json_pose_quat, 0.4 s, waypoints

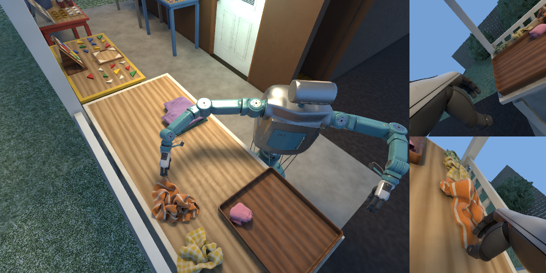R 485 -695 866, 7 1 -100, 100 -4 7, 27, tips 15 27 124, 21 68 125, 4 69 125. L 532 367 972, 27 -12 -96, -88 38 -29, 54, tips 15 -12 125, 21 -81 125, 4 -81 125. Base. Camera 1086 -407 1970, -63 -8 -77, -17 98 4
{"right": {"position": [0.485, -0.695, 0.866], "rotation": [0.021, 0.719, 0.694, 0.027], "gripper": 0.027, "thumb": [0.015, 0.027, 0.124], "index": [0.021, 0.068, 0.125], "middle": [0.004, 0.069, 0.125]}, "left": {"position": [0.532, 0.367, 0.972], "rotation": [0.082, -0.543, 0.827, -0.124], "gripper": 0.054, "thumb": [0.015, -0.012, 0.125], "index": [0.021, -0.081, 0.125], "middle": [0.004, -0.081, 0.125]}, "base": [0.000, 0.000, 0.000]}

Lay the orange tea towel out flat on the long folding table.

{"right": {"position": [0.500, -0.702, 0.826], "rotation": [0.012, 0.708, 0.706, 0.012], "gripper": 0.030, "thumb": [0.015, 0.024, 0.125], "index": [0.021, 0.069, 0.126], "middle": [0.004, 0.069, 0.126]}, "left": {"position": [0.532, 0.367, 0.971], "gripper": 0.055, "index": [0.021, -0.082, 0.125]}}
